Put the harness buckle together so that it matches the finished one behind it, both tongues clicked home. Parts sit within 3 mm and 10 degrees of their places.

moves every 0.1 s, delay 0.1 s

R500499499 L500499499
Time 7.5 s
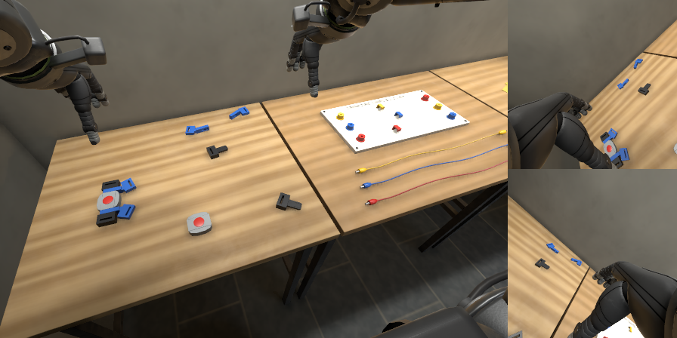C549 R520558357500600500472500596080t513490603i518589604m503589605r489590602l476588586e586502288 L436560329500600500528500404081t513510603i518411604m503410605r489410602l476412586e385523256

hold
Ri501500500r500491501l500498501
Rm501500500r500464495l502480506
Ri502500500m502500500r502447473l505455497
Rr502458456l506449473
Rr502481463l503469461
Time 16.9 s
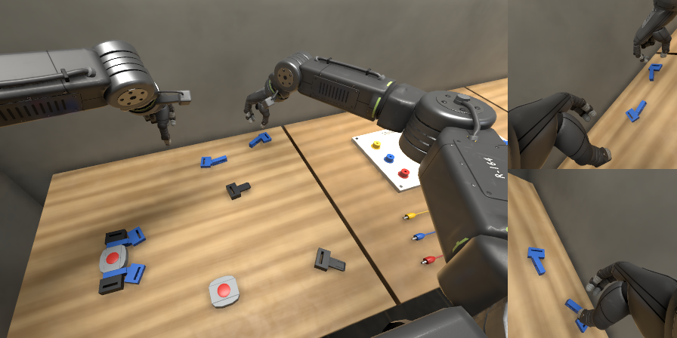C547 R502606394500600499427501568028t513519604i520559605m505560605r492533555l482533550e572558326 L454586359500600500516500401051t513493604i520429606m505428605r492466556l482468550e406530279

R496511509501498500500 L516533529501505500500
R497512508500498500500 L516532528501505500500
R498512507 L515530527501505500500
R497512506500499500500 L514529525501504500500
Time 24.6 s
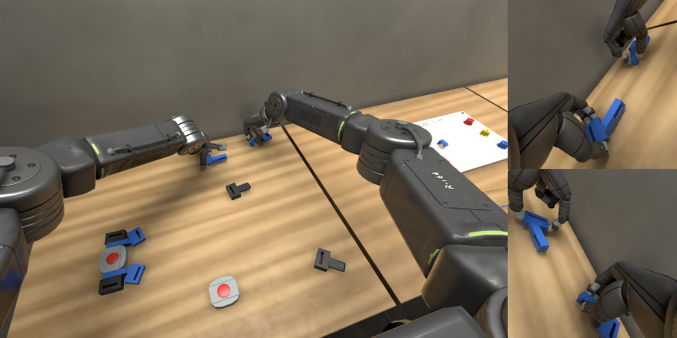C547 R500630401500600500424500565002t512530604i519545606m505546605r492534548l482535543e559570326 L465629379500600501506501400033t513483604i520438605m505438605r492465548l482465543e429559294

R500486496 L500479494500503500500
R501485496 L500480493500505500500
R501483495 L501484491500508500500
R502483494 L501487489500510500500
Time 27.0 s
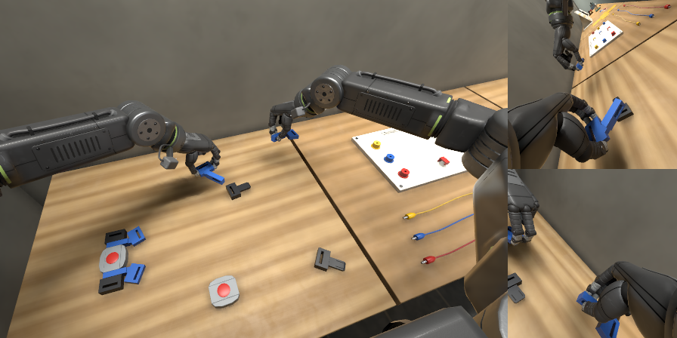C547 R516605377483598488438499578002t512530604i519545606m505546605r491536547l482535543e594558315 L471611353500600500421500438033t513483604i520438605m505438605r492465547l482465543e405552283

R511493478495505507500 L506500479500519500500
R511493479495505506500 L506500480499518500500
R510493480495504506500 L505500481499518500500
R510493480495504506500 L505500482500517500500
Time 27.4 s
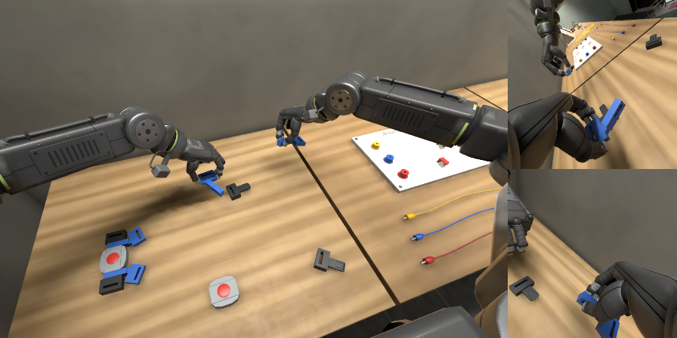C547 R515604368475596485443499582002t512530604i519545606m505546605r491536547l482535543e597559306 L469613344500600500410500456033t513483604i520438605m505438605r492465547l482465543e400556280

R509493481496504506500 L505500483500517499500
R509493482496504506500 L505501483500516499500
R509494482496504506500 L505500483500515500500
R508494483496504506500 L504500484500514500500
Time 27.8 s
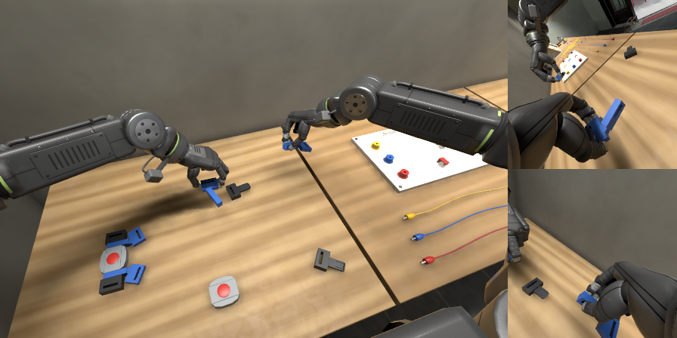C547 R518602362468593482447499585002t512530604i519545606m505546605r491536547l482535543e602558301 L471613339500600500403500474033t513483604i520438605m505438605r492465547l482465543e399558279

R507494484497503505500 L504500485500513500500
R507494485497503505500 L504500486500513500500
R507495486497503504500 L504500486499512500500
R506495486497503504500 L504499487499511500500
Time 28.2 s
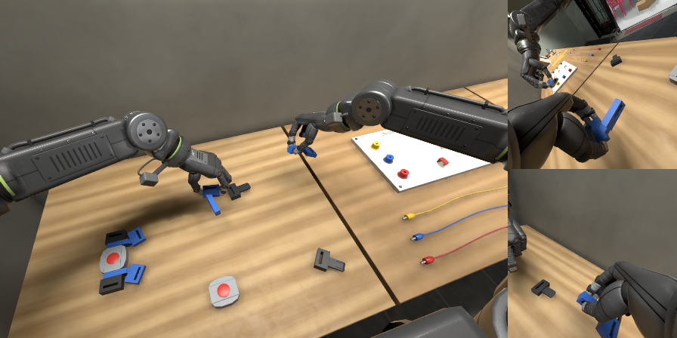C547 R521601357462590480450499587002t512530604i519545606m505546605r491536547l482535543e606558297 L472613334500600500401500488033t513483604i520438605m505438605r492465547l482465543e399560279

R506496488497502503500 L503499489500509500500
R504496489498502503500 L503500490500508500500
R504497491498502503500 L502500491500507500500
R502497492 L502500493500506500500
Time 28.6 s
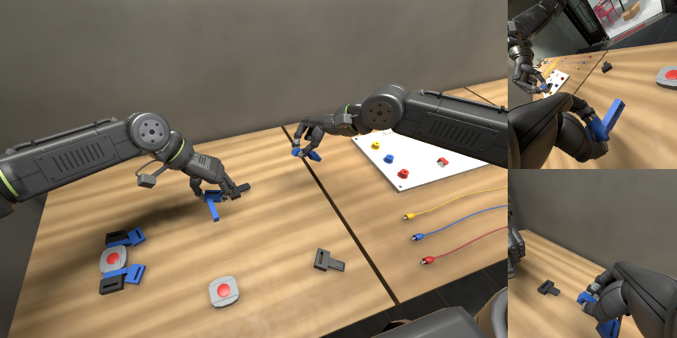C548 R526601354458588478454500589002t512530604i519545606m505546605r491536547l482535543e611558293 L476615332500600500400500500033t513483604i520438605m505438605r492465547l482465543e402562281

hold
Rt504520492i499488495m499490495 L500500497
R500499498 Le501498501
hold
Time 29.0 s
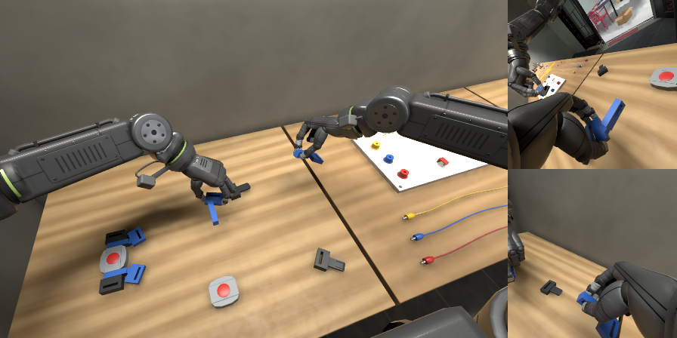C548 R526600352456587478455500589002t512530604i519545606m505546605r491536547l482535543e612558291 L477615330500600500400500506033t513483604i520438605m505438605r492465547l482465543e403563281

Ri497491497
hold
B499500500
B491498500
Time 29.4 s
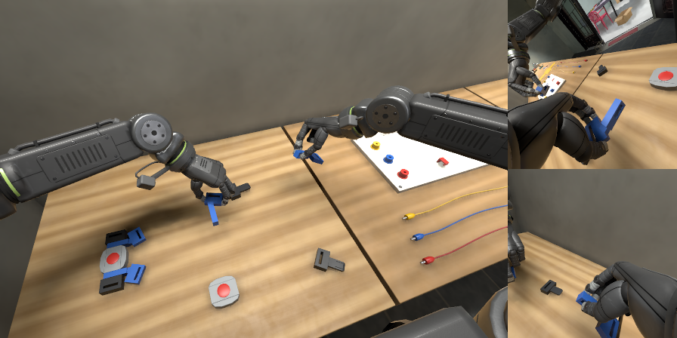C548 R527600352456587478455500589002t512530604i521545606m505546605r491536547l482535543e613558291 L477615330500600500400500506033t513483604i520438605m505438605r492465547l482465543e403562281

Ri496489495m500491495 B477495500
B461493500
B451491500
B447490500
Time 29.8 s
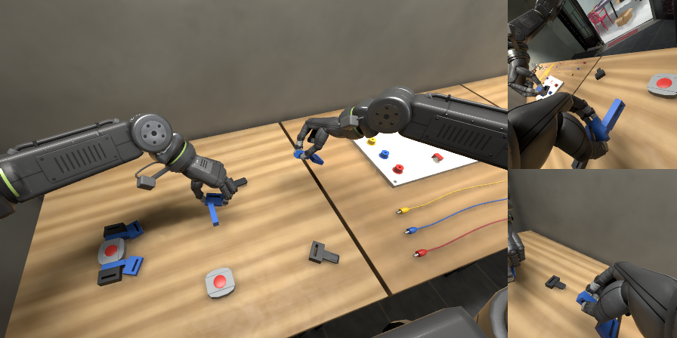C548 R531598349456587477454500589002t512530604i520545606m505546605r491536547l482535543e619555288 L482613327500600499400500504033t513483604i520438605m505438605r492465547l482465543e408559275

B451490500
B462492499
B477496500
hold
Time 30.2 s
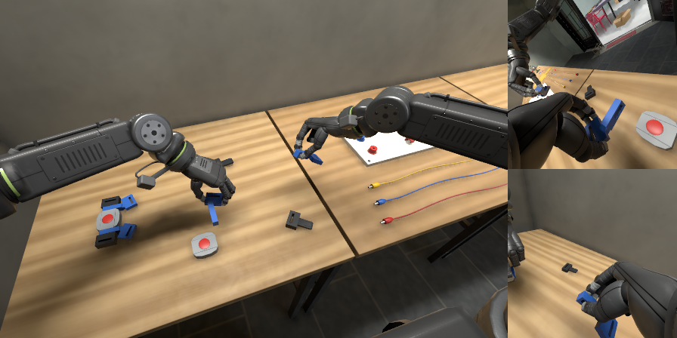C548 R529600352456587478454499589002t512530604i520545606m506546605r491536547l482535543e615558293 L479615329500600500400500504033t513483604i520438605m505438605r492465547l482465543e405563280

hold
Ri498489495m499490494
hold
L502497496
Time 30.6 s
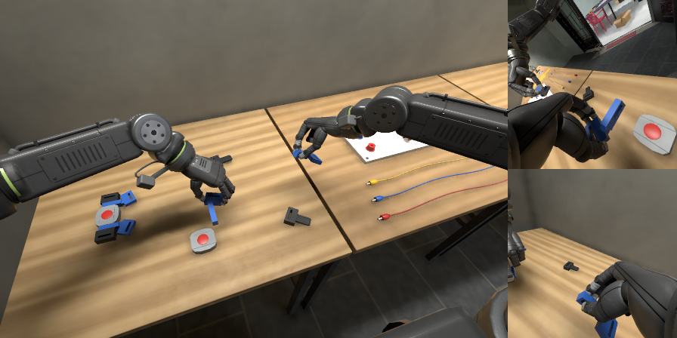C549 R529600353456587478455500589002t512530604i520545606m506546605r491536547l482535543e615557291 L479615331500600500400500506033t513483604i520438605m505438605r492465547l482465543e405561282

hold
Rt504520492i497491497m498489494 Lt501478494i498512497r499499500
hold
Rt505520492i497490496
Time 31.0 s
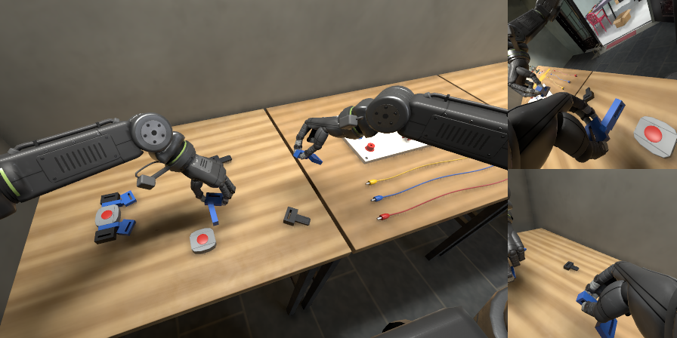C549 R529599353456587478455500589002t512530604i521545606m505546605r491536547l482535543e615557291 L479614331500600500400500506033t513483604i520438605m505438605r492465547l482465543e405561282

Ri497488495m500492496
hold
hold
hold
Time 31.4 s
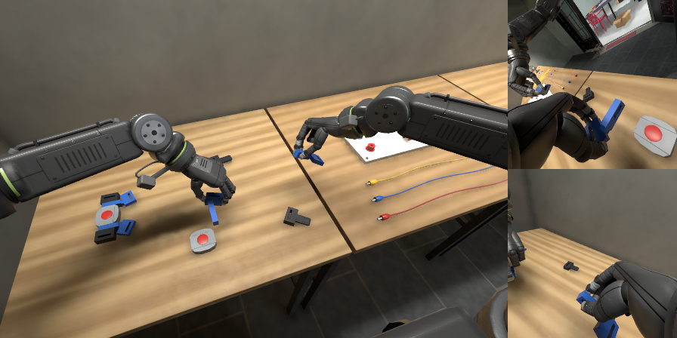C549 R529599353456587478455500589002t513530604i520545606m504545605r491536547l482535543e615557291 L479614331500600500400500506033t513483604i519438605m505438605r491464547l482465543e405561282

L499502499
L500504498
Rt503520492i497488495 L500508498
L501510497
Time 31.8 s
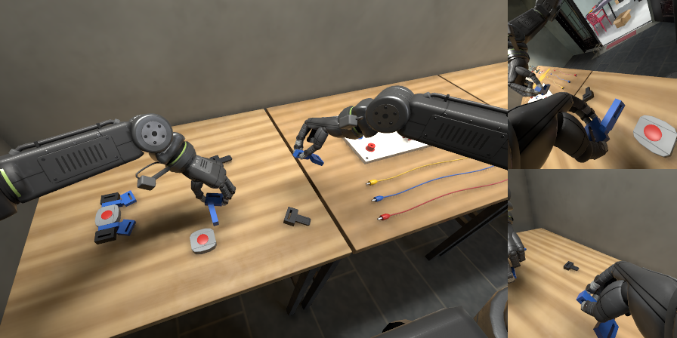C549 R529599353456587478455500589002t513530604i520545606m504545605r491536547l482535543e615557291 L479615331500600500400500506033t513483604i519438605m505438605r491464547l482465543e405562282

L501513497
L502515497500501499500
L502517497
L502519498
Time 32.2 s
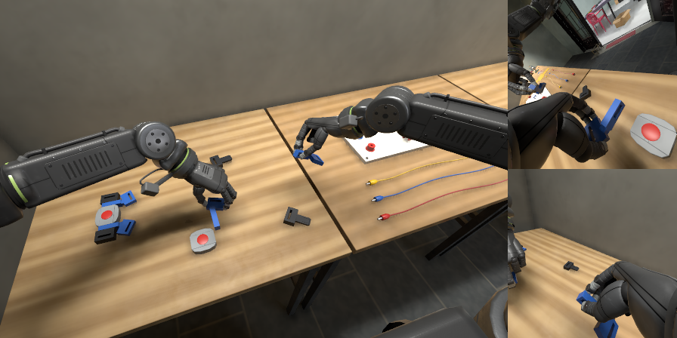C549 R529599353456587478455500589002t513530604i520545606m504545605r491536547l482535543e615557291 L480619330500600500400500506033t513483604i519438605m505438605r491464547l482465543e405564282

L501520498
L501520498
L500519498499500500500
L499518498
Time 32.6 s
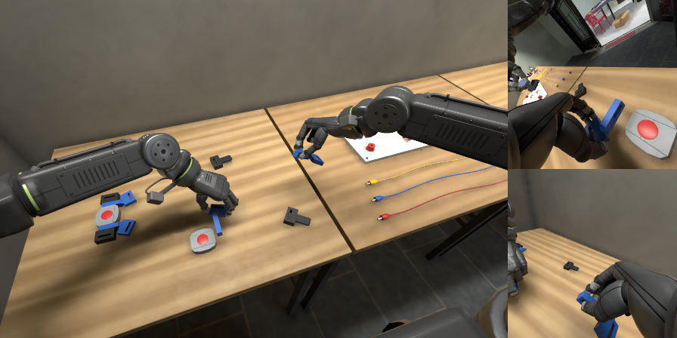C549 R529599353456587478455500589002t513530604i520545606m504545605r491536547l482535543e615557291 L481626330501600499400501507033t513483604i519438605m505438605r491464547l482465543e406568282

L499516498
Rt502519492i497487494 L499514498e503506501
L499512499
L499510499
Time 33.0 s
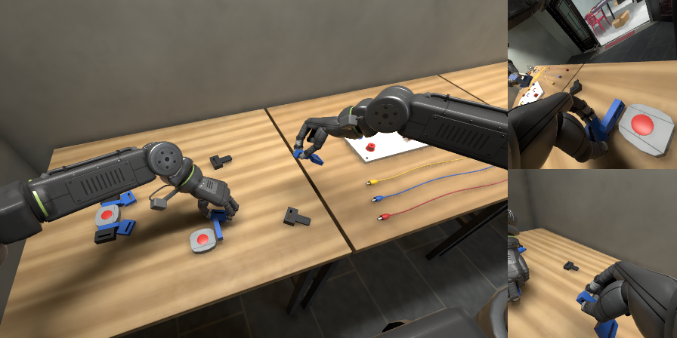C549 R529599353456587478455500589002t513530604i522544606m504545605r491536547l482535543e615557291 L480631330501600498400501507033t513483604i519438605m505438605r491464547l482465543e408571282

Rt503520492i496491496
hold
hold
hold
